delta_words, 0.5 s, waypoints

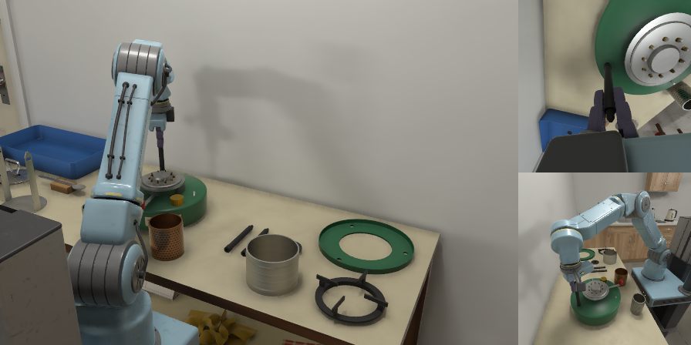R -273 497 1328, 0 100 0, 12 0 -99, 12. Camera 668, 0 41 91, 100 -1 0

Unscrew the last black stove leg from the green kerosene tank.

R left 5 down 1 near 4 ccw 62 close 12
